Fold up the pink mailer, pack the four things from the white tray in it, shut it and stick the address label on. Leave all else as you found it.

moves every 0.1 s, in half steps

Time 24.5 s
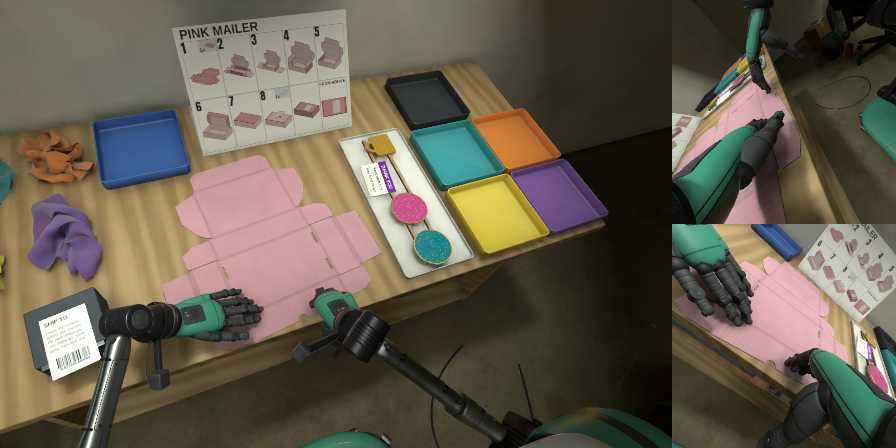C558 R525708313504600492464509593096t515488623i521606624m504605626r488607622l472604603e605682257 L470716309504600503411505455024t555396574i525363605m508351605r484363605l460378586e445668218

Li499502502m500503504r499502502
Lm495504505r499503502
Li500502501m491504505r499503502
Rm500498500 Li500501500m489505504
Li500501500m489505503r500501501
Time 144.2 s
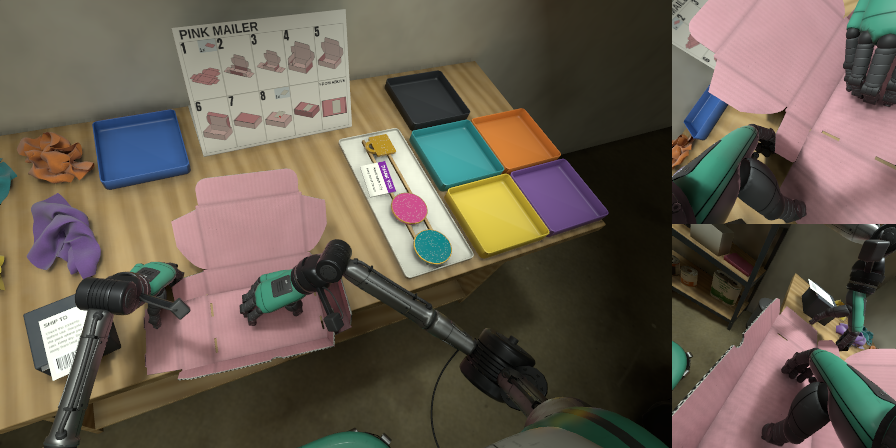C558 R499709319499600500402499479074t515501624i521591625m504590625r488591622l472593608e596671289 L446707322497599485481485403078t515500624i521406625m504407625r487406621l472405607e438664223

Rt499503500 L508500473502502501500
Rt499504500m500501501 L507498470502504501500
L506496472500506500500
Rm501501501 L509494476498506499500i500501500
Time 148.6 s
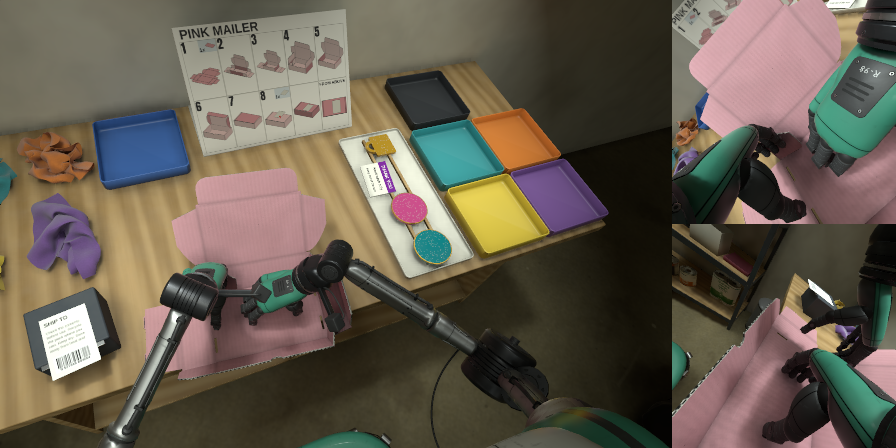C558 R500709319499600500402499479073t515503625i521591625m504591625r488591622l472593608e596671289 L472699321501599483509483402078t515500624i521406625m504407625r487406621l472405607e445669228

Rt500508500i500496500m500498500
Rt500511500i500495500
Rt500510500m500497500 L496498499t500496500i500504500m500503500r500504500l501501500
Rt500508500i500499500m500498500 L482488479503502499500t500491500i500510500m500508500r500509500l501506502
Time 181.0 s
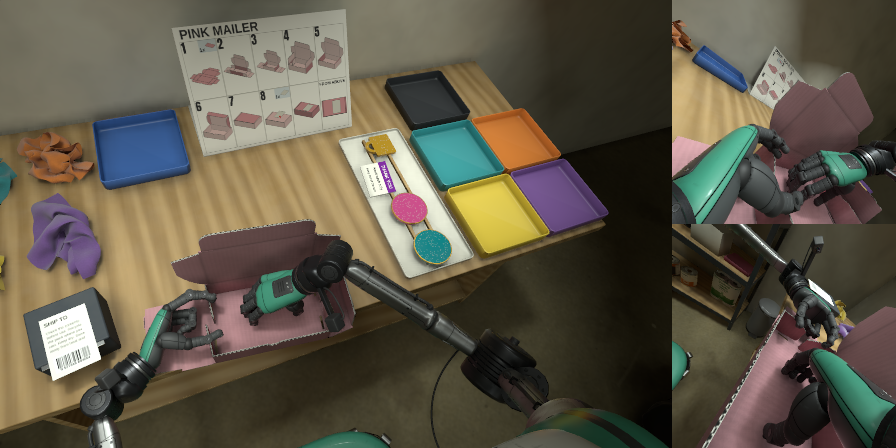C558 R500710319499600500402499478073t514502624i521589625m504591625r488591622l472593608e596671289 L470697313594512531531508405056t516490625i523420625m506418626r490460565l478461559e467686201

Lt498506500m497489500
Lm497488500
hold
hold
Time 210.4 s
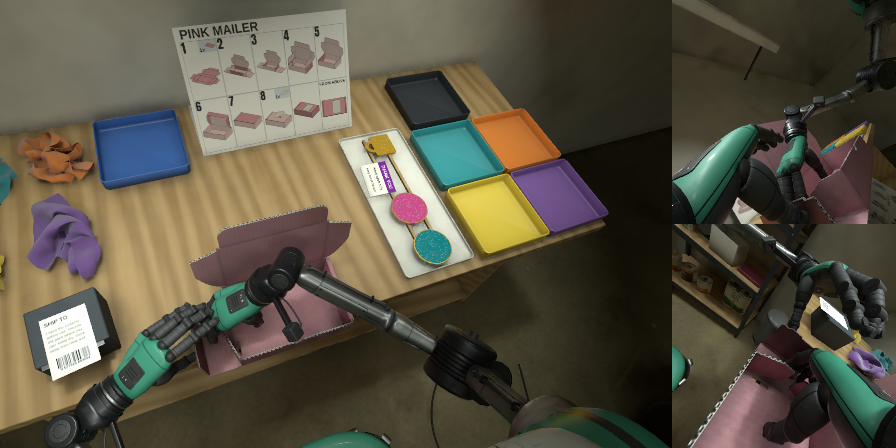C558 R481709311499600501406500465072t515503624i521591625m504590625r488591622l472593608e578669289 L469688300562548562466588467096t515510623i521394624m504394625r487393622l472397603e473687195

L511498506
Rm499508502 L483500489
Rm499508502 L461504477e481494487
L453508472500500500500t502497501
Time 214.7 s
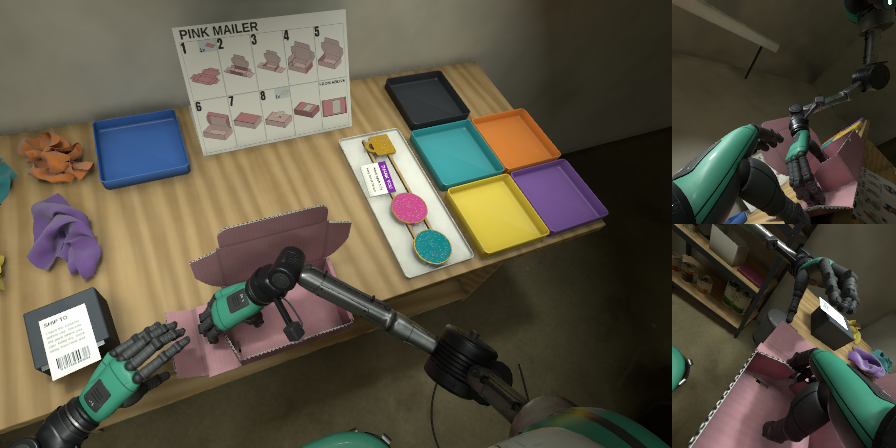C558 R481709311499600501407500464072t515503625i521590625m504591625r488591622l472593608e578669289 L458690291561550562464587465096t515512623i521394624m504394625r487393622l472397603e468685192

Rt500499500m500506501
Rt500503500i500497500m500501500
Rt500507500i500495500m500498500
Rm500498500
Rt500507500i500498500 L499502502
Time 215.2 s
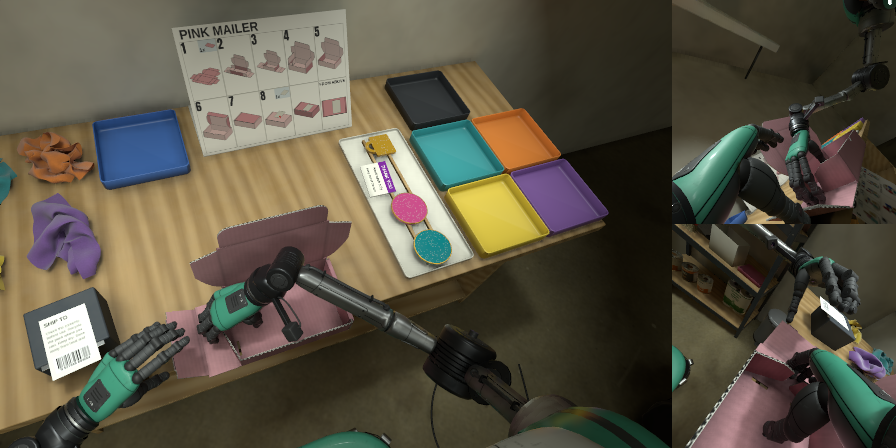C558 R481709311500600501407500464069t515504625i521588625m504589625r488591622l472593608e578669289 L457690291561550562464587465096t515512623i521394624m504394625r487393622l472397603e468685192

Rt500505500i500499500
Rt500503500i500500501m500500501
Rt500502500
Rt500501500i500501500
Rm500501500
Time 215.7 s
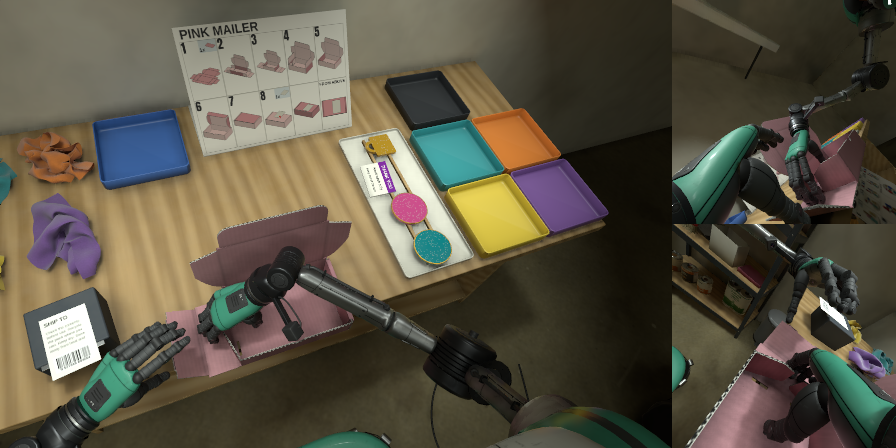C558 R481709311500600500407500464069t515505624i521588626m504590625r488591622l472593608e578669289 L458691291561550562464587465096t515512623i521394624m504394625r487393622l472397603e468685192

Rt500499500
hold
hold
hold
hold
Ri500502500
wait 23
R504488500 L501504503
R504456500 L504510501
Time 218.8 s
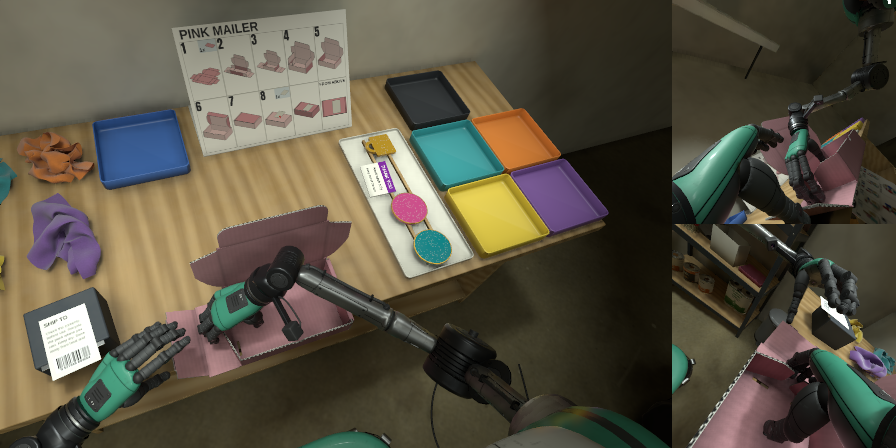C558 R481708311501600500407501465070t515505625i521590625m504591625r488591622l472593608e578669290 L458691292561550562464587465096t515512623i521394624m504394625r487393622l472397603e468685192

R502426501500500500500t500498500 L506512502
R506420502 L508510501
R523436506499500502500 L508508501
R542458513 L506510500
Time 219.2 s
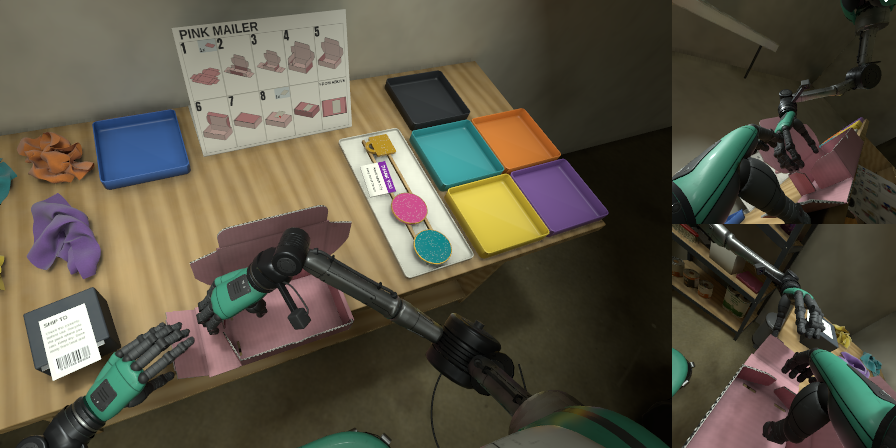C558 R484694311500600501406500465072t515503625i521590625m504591625r488591622l472593608e579666293 L459693292561550562465587465096t515512623i521394624m504394625r487393622l472397603e469685192

R559482524 L506512500
R569496527498500499500 L508512501
R571512528497500501500 L508510501
R569524526 L508510501
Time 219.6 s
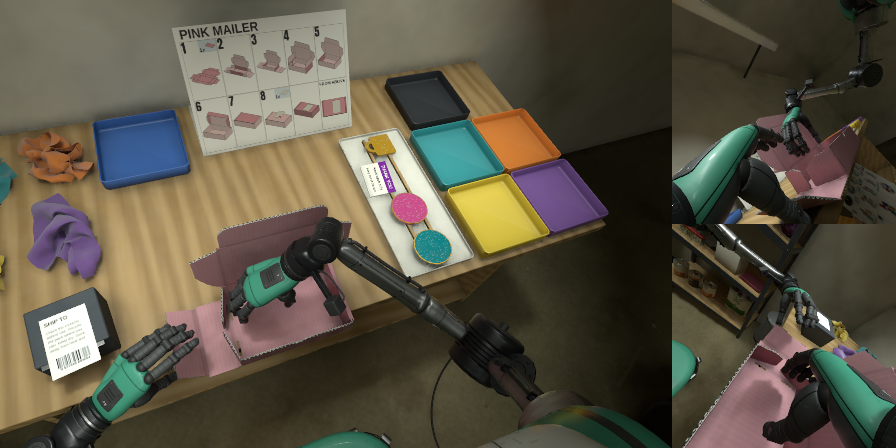C558 R497694317499600500406499465072t515503625i521590625m504591625r488591622l472593608e590667294 L460695292561550562465587465096t515512623i521394624m504394625r487393622l472397603e470685192

R568534525 L508510501
R563540525499500502500 L508510503
R554548522 L508510503
R545558517 L508510503
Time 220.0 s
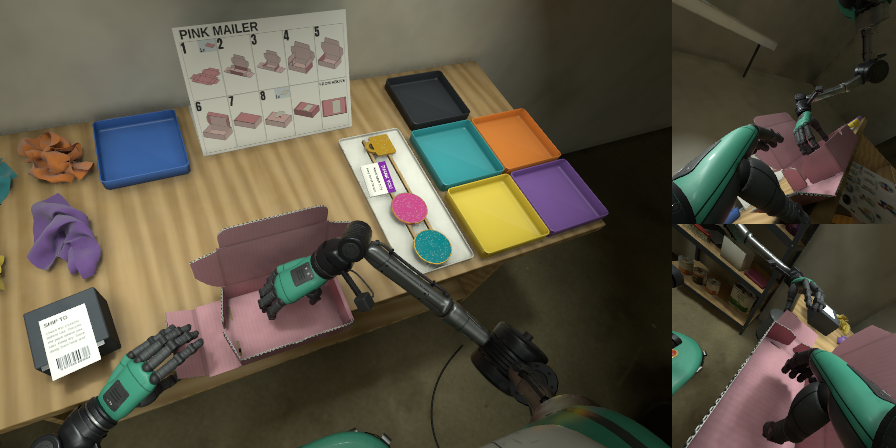C558 R510703322498600499406498465072t515503625i521590625m504591625r488591622l472593608e600669291 L462698293561550562464587465096t515512623i521394624m504394625r487393622l472397603e471686192

R527554508 L508510503
R509542503 L508510503
R498528499 L508510503
R498518499 L508508503
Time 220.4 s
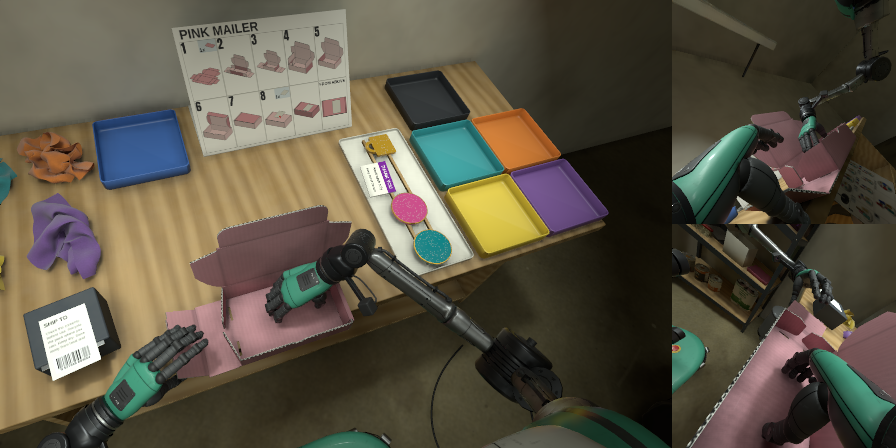C558 R511709322498600500406498465074t515501624i521590625m504591625r488591622l472593608e602671289 L464700293561550562465587465096t515512623i521394624m504394625r487393622l472397603e472686193

L506506502
hold
R502514501t500502500
Rt500503500 L499500502
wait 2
Rt500504501 L499498502
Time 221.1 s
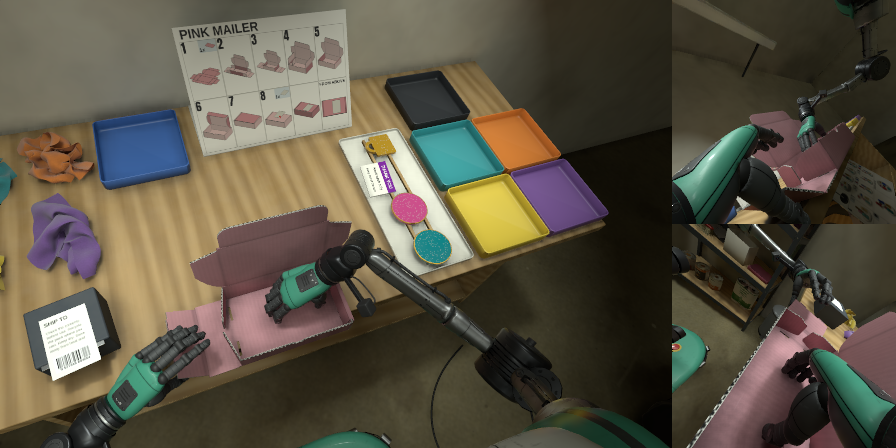C558 R511710322499600500406499465074t515501624i521590625m504591625r488591622l472593608e602671289 L464700293561550562464587465096t515512623i521394624m504394625r487393622l472397603e472686193

Rm499500501
Rt499505501
hold
hold
Rt500505501m500501501
hold
Rt500506500
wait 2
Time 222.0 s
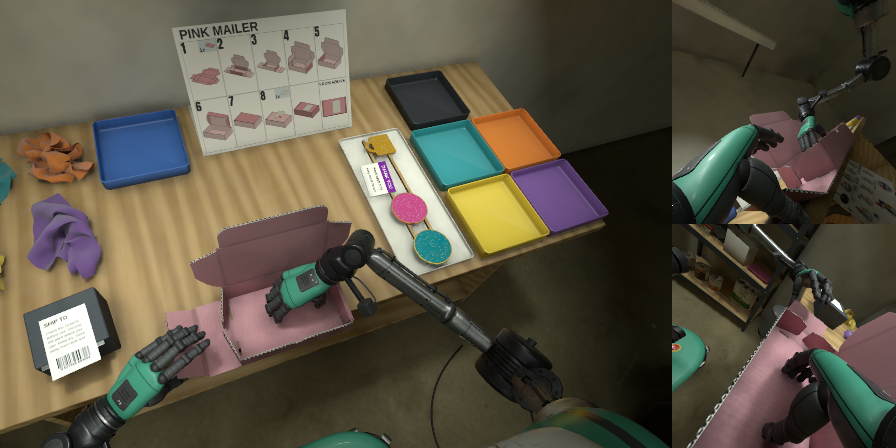C558 R512709322498600500406499465074t515502624i521590625m504591626r488591622l472593608e602671289 L464700293561550562464587465096t515512623i521394624m504394625r487393622l472397603e472686193

hold
R502514501498500499500t499506501m499500500
hold
Rt499506501
hold
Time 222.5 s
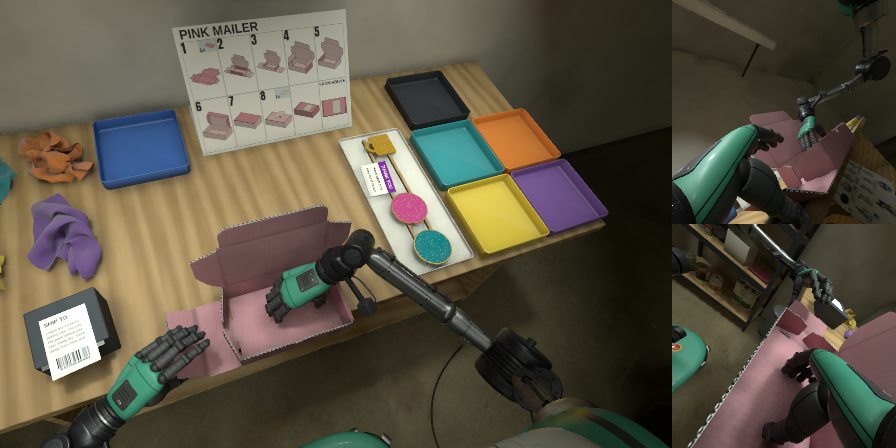C558 R512709322499600500407499464073t515502624i521590625m504592625r488591622l472593608e602670289 L464700293561550562464587465096t515512623i521394624m504394625r487393622l472397603e472686193

Rt499506500
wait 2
Rt499507500
hold
Rm500499500
R500514500
hold
Rt499507501m500498501
hold
L502502501
L509506505
L516512508
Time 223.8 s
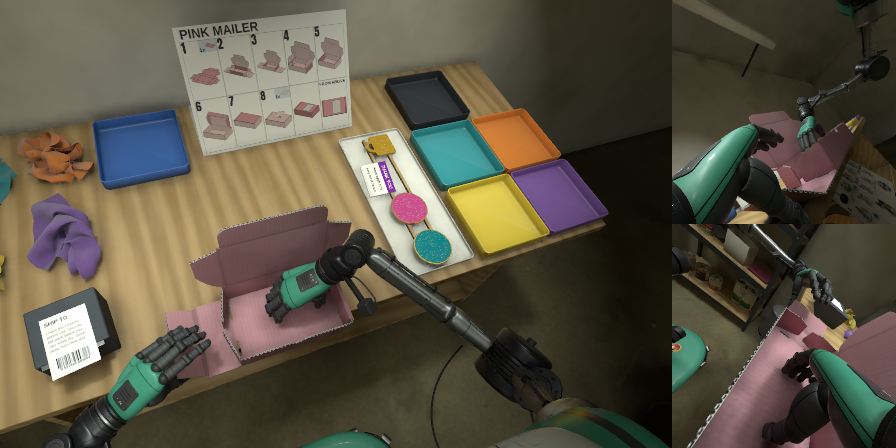C558 R512709322499600500406499465074t515502624i521590625m504591625r488591622l472593608e602670289 L465700293561550562464587465096t515512623i521394624m504394625r487393622l472397603e473686193

L520514509
Rt499508500 L520514509
L522512510e500500496
L522510510
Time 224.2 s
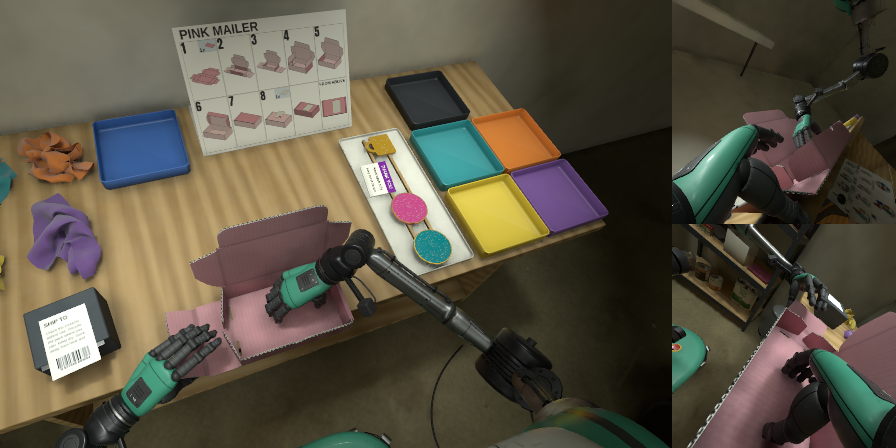C558 R512709322499600500406499465074t515502624i521590625m504591625r488591622l472593608e602671289 L469703295561550562465587465096t515512623i521394624m504394625r487393622l472397603e474687193

Rm499498500 L520508509e495498492
L519504511
Rt499509501 L522502510
L520496509
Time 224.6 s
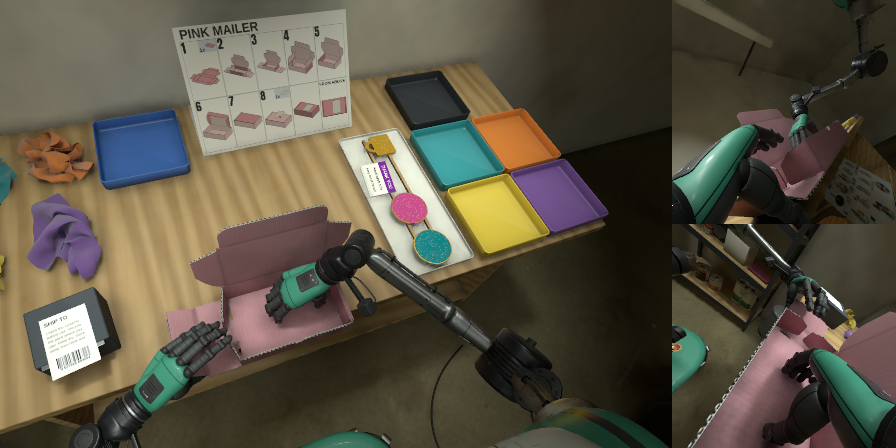C558 R512709322499600500407499465074t515502624i521590625m504591625r488591622l472593608e602671289 L474704297561550562464587465096t515512623i521394624m504394625r487393622l472397603e474687192

L512488507
L505480504498502499500
Rm500498500 L501476503
Rt500509500 L501474503500502500500
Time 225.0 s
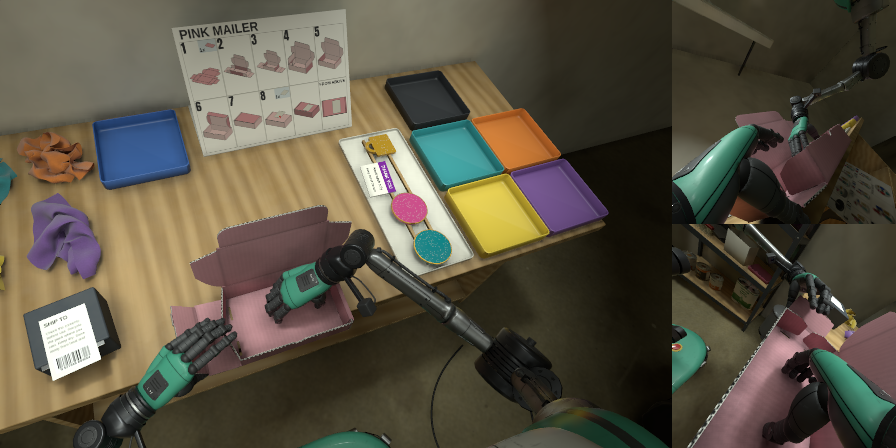C558 R512709322499600500407499464073t515502625i521590625m504591625r488591622l472593608e602671289 L475700297562550561464587465096t515513623i521394624m504394625r487393622l472397603e475686191

L503476503500502500500t501498501
Rm500498501 L504476506500502500500
L505476508500502500500e489498500
L506478513500502500500t501496501
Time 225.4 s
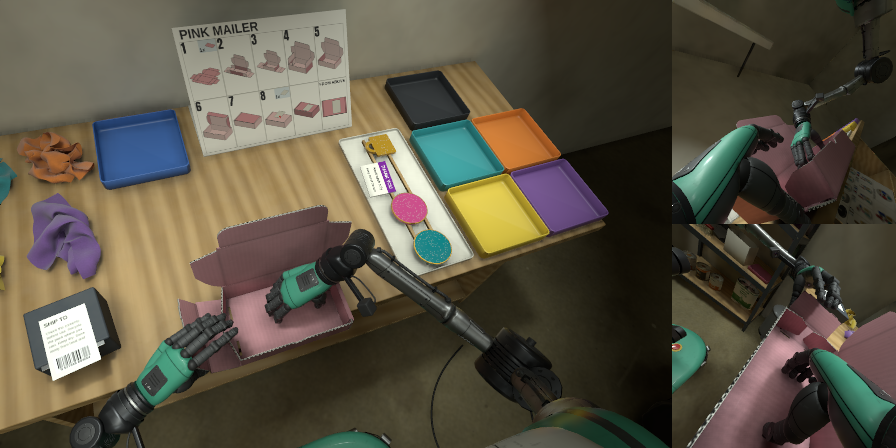C558 R512709322499600500407499465073t515503624i521590625m504591625r488591622l472593608e602671289 L476696298562550560464586466096t515515622i521394624m504394625r487393622l472397603e474686191

Rm501497501 L505480515500502500500t500495502
L506482517500502500500t500493502
L508484520500502500500t499493503
L509484522500502500500t499493502
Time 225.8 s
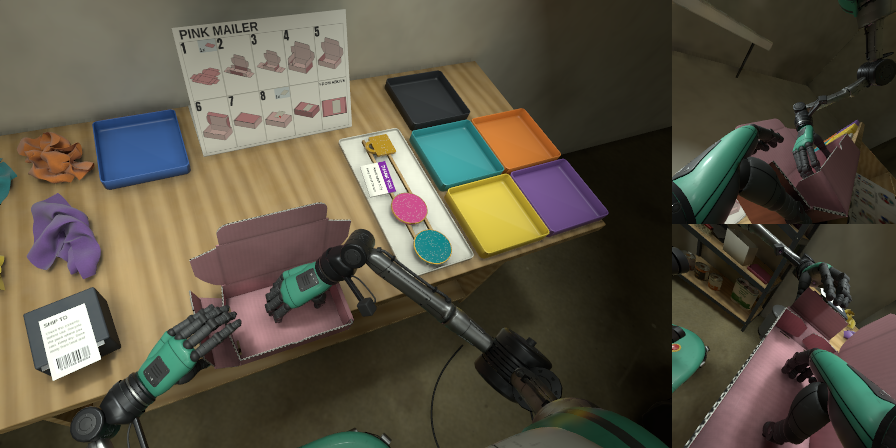C558 R512709323498600500406499465072t515503624i521590625m504591626r488591622l472593608e602671289 L477692301563550559463586466096t516514622i521394624m504394625r487393622l472397603e472686193

L509488522t499493502
Rt499509501 L509490521500502500500
Rm500498500 L505494515
L502498507t498495502
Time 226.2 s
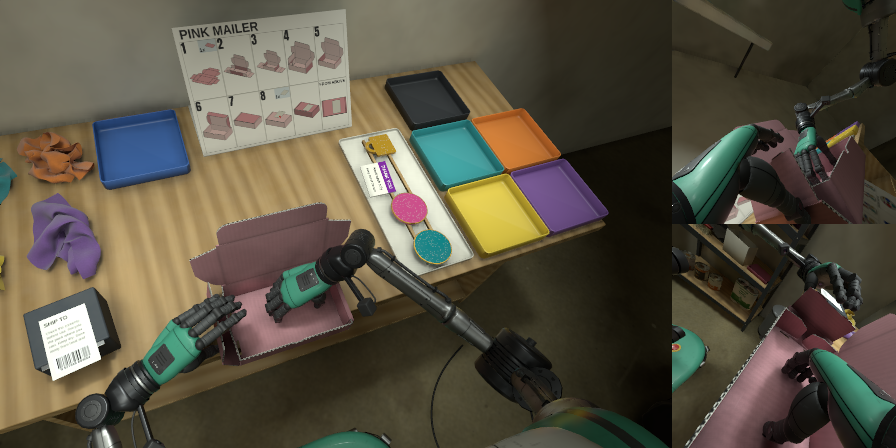C558 R512709323499600500406499465072t515504625i521590625m504591626r488591622l472593608e602671289 L479690304564551558462586466096t516511623i521394624m504394625r487393622l472397603e471686196

Rt499508500
Lt498496501
hold
L500500504t499497500
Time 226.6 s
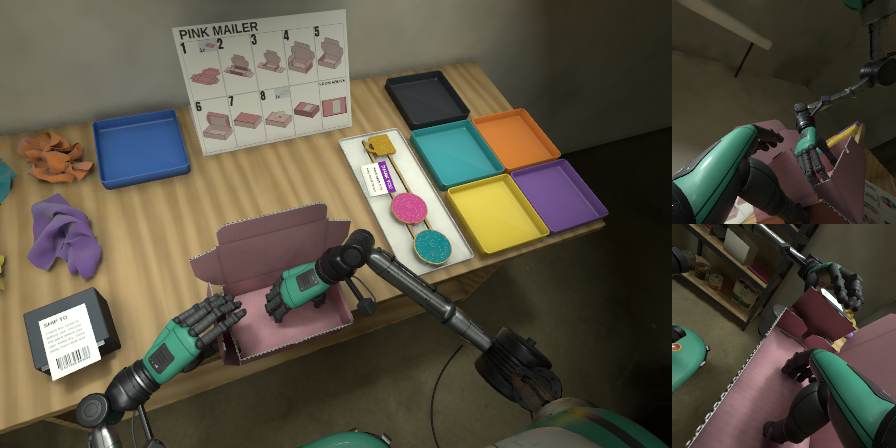C558 R512709322499600500406499465072t515504624i521590625m504591625r488591622l472593608e602671289 L479690304564551558462586466096t515511623i521394624m504394625r487393622l472397603e471686196

Rt499507500 L502498511
L506496519t499498500
Rm501498500 L508494524500502500500t499497501
L510494525
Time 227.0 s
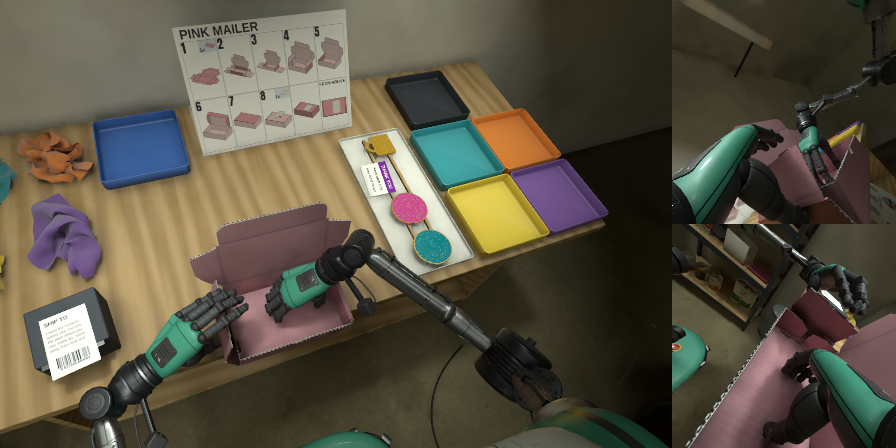C558 R512709322499600500406499465072t515503624i521590625m504590625r488591622l472593608e602671289 L480689307564551558462586466096t515512623i521394624m504394625r487393622l472397603e471686199

L512496526
Rt499507501 L513498524501502498500
L514500525
Rm500499500 L515500523t500496501
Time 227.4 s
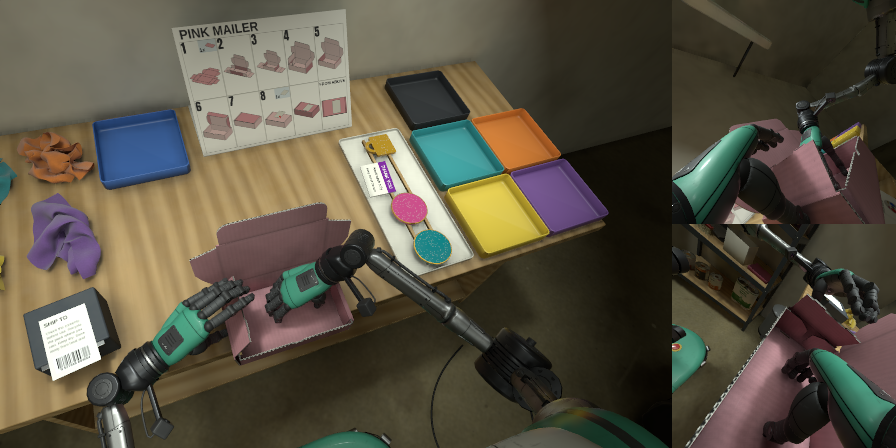C558 R512709322499600500406499465071t515504625i521590625m504590625r488591622l472593608e602671289 L482688312565550557462586467096t515513623i521394624m504394625r487393622l472397603e471687203

L512500515
Rt500506500
Rm500501501
Lt501494502
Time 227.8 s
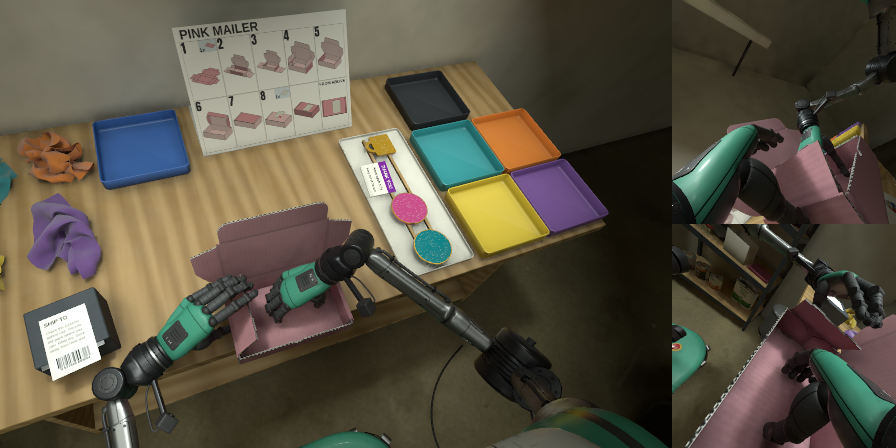C558 R512709322499600500406499465072t515503624i521590625m504589625r488591622l472593608e602671289 L483688313565551557462586467096t514514622i521394624m504394625r487393622l472397603e471687204

L501502503
L479502492500504500500t502493502
Rm500502501 L453502478499508502500t502492502
L433500469496512505500
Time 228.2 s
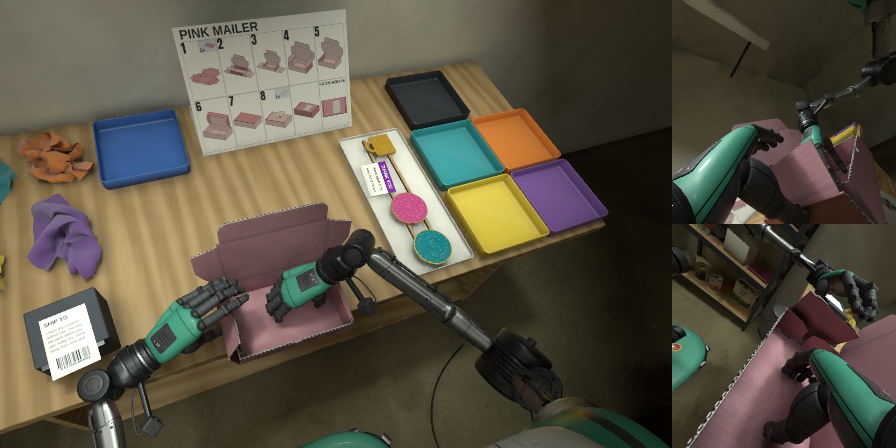C558 R512709323499600500406499465071t515504624i521590625m504590625r488591622l472593608e602671289 L477688310566552554459585468096t515509624i521394624m504394625r487393622l472397603e468686204

L430500464493516508500t501496501
L430500466491518512500t501500500
L430500466491520514500t500504499
Rt501505501m500502500 L429502467489520517500t499505499
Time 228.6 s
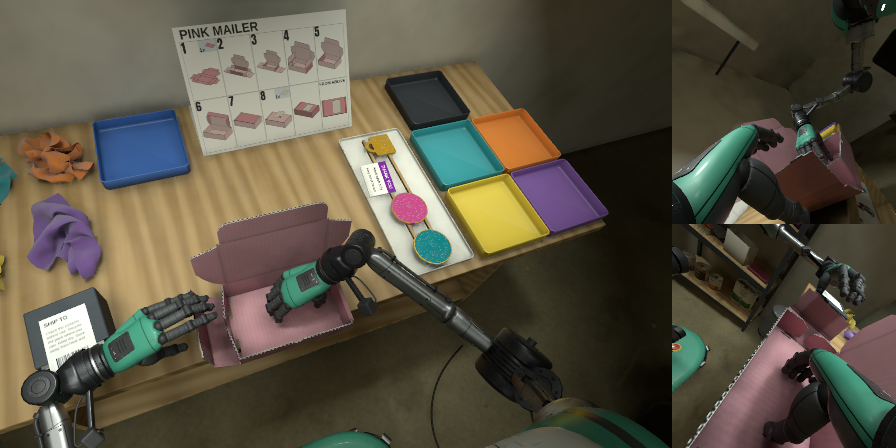C558 R512709323499600500406499465071t515504624i521590625m504590625r488591622l472593608e602671289 L463688302568560542448580469096t516509623i521394624m504394625r487393622l472397603e457681205

L433504469486520520500t499504499
L453504478490514516500t499502500
Rm500503500 Lt500501500
L498500499
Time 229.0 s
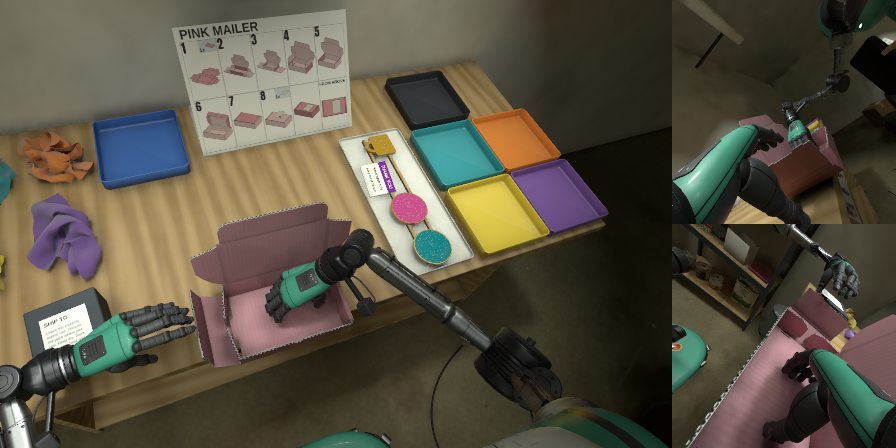C558 R512709323499600500406499465072t515503625i521590625m504590625r488591622l472593608e602670289 L455689298565568534439573469096t515512623i521394624m504394625r487393622l472397603e449677206

Rt501505500
Rm500502501 L499500502
Rt501504500
L497500501499502504500t500496501i500508501m500505500r500505500l500504502
L495496502495506509500t500490501i500514501m500511500r500510500l500508504
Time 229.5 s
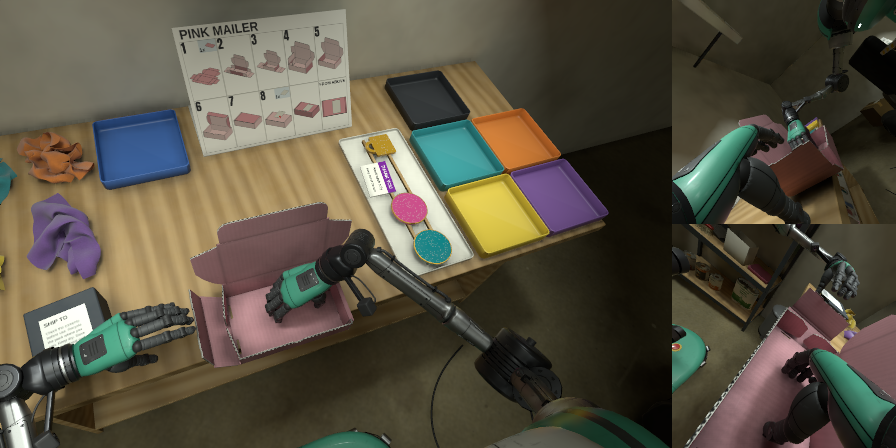C558 R512709323499600500406499465072t515503624i521590625m504591625r488591622l472593608e602671289 L455689297564569533438572469096t515510624i521400625m504397625r487396622l473400605e448677206

L490492503493510512500t500487501i500514500m500513500r500511500l500510505
L488492504493512514500t500487500i500512500m500512500r500511500l500511503
Rm499502500 L490494503494510515500t500488500i500512500m500512500r500511500l500512502
L492496504494510517500t500487500i500513500m500512500r500511500l500511501
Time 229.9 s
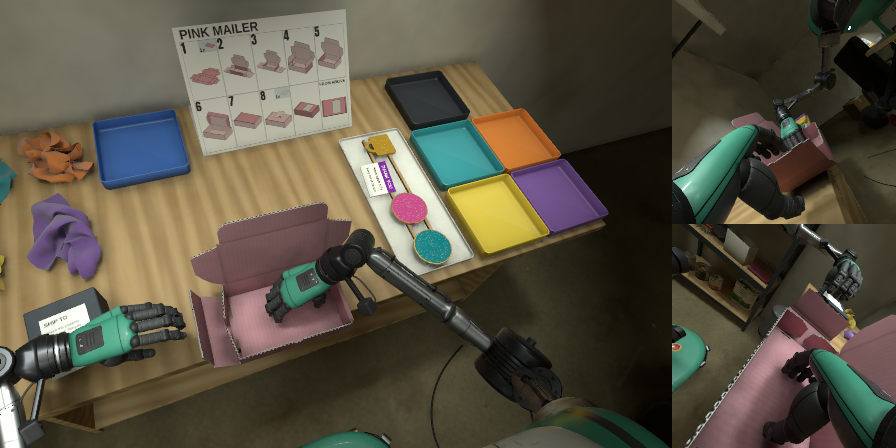C558 R512709323499600500407499465072t515503624i521590625m504591625r488591622l472593608e602671289 L453688297559577525429564471063t515493624i521417625m504413625r487411622l473416609e444673210

L495502502494508517500t500488500i500505500m500512500r500511500l500505500
Rt501504501m499502501 L499512504492504516500t500496500i500504500m500505500r500510500l500504500
L501520503491500518500t500497500m500505500r500505500
L505522504493500519500t500501500i500501500m500501500r500504500
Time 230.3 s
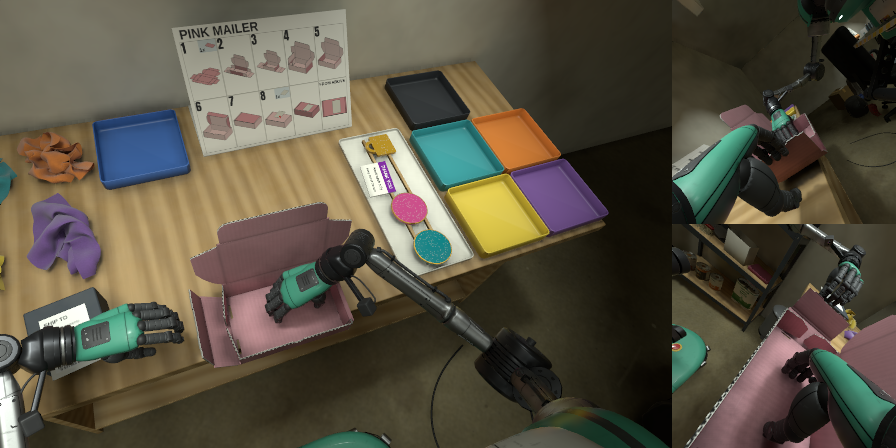C558 R512709322499600500407499464072t515503625i521590625m504591625r488591622l472593608e602670289 L453691297549585519420552470047t515485624i521423625m504422625r487422622l473421609e442671211

Rt501503500 L509522505493500519500t500491499i500504500m500503500
L518522509494500517500t500497500i500501500m500501500
Rt502503500 L520518509495500513500t500493500i500504500m500502500
Rm500502500 L512510507497500508500t500502500i500499500m499500500
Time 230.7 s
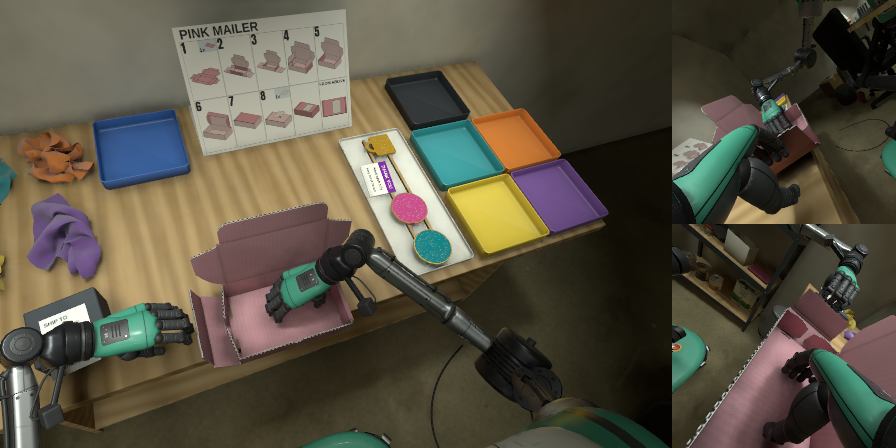C558 R512709322499600500407499464072t515503624i521590625m504591626r488591622l472593608e602671289 L456695299540591515415542468039t515480624i521426625m504424625r487423622l473421609e442671210

Lm500499500
Lm500499500
hold
L503502503
L512502507
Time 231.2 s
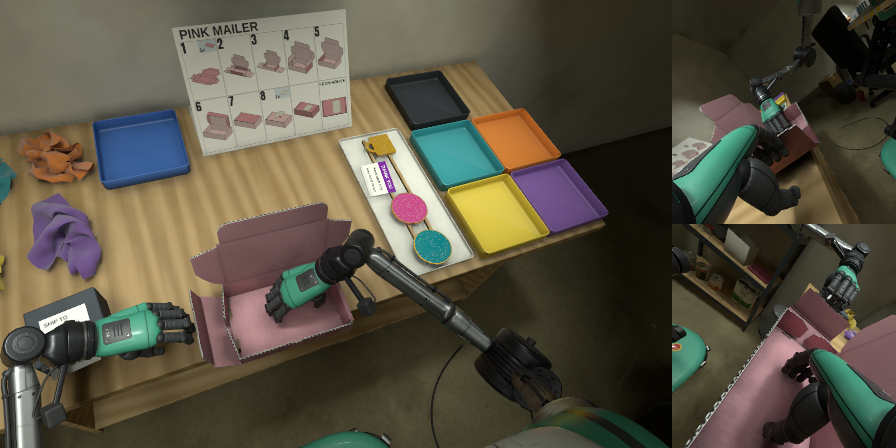C558 R512709323499600500407499464072t515503624i521590625m504591625r488591622l472593608e602671289 L456695299539591515415542468044t515483624i521424625m504424625r487423622l473421609e442671211

L524502509e501502498
L528502510
L527504512
L527502512
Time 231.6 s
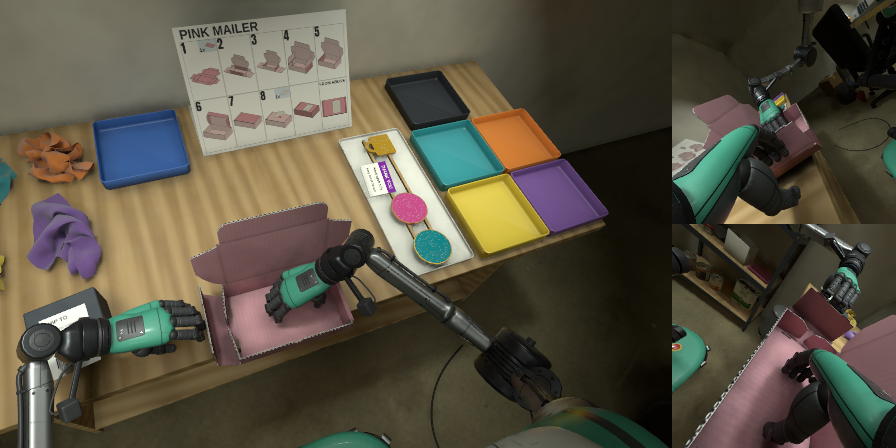C558 R512709323499600500407499464072t515503624i521590625m504591625r488591622l472593608e602671289 L461696301539591515415542468043t515483624i521424625m504424625r487423622l473421609e442672211

L527502512
L528502510
L527500512501500498500
L527500512
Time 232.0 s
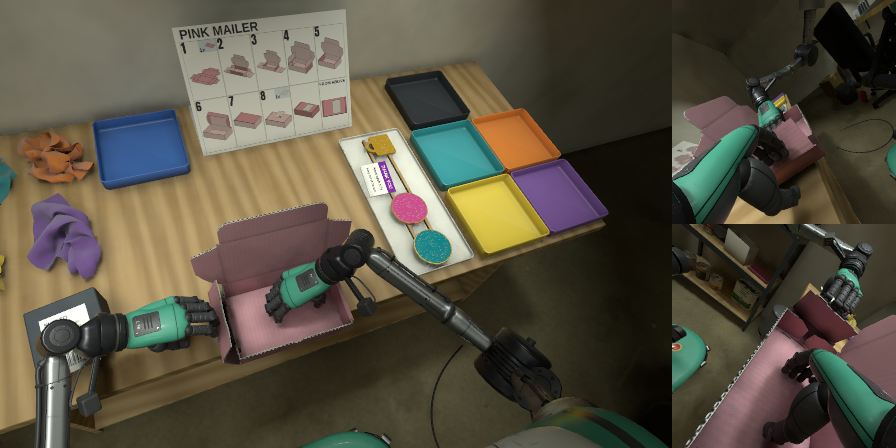C558 R512709323499600500407499464072t515503624i521590625m504591625r488591622l472593608e602671289 L466696303540591515415542468043t515483624i521424625m504424625r487423622l473421609e444673212

L527500512
Rt502503501m500503501 L527500512501500498500
L526502512
L526502512501498498500
